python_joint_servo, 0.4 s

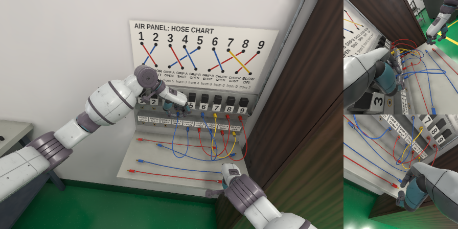R joints 67 50 -70 112 29 -64 46, 702 -172 53, 15 -12 -98, 94 31 10, 4, tips 24 41 133, 26 76 135, 8 54 93. L joints 66 30 -32 88 67 -78 -30, 815 136 223, 16 -5 -99, -49 86 -12, 0, tips 25 -45 133, 28 -71 135, 8 -56 78. Torso joints 537. Base. Camera 276 -102 708, 70 35 -63, 48 -88 4
right.servo_j([1.172, 0.875, -1.224, 1.953, 0.504, -1.110, 0.798])
right.gripper.move(0.004)
right.move_thumb(0.024, 0.041, 0.133)
right.move_index(0.026, 0.076, 0.135)
right.move_middle(0.008, 0.054, 0.093)
left.servo_j([1.157, 0.518, -0.557, 1.531, 1.164, -1.355, -0.518])
left.gripper.move(0.000)
left.move_thumb(0.025, -0.045, 0.133)
left.move_index(0.028, -0.071, 0.135)
left.move_middle(0.008, -0.056, 0.078)
torso.move(0.537)
base.move(0.000, 0.000, 0.000)

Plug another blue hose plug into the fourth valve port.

right.servo_j([1.162, 0.872, -1.217, 1.956, 0.481, -1.139, 0.837])
right.move_index(0.027, 0.076, 0.135)
right.move_middle(0.008, 0.055, 0.092)
left.servo_j([1.160, 0.505, -0.559, 1.470, 1.177, -1.346, -0.552])
left.move_thumb(0.026, -0.052, 0.130)
left.move_index(0.029, -0.063, 0.131)
left.move_middle(0.008, -0.056, 0.079)
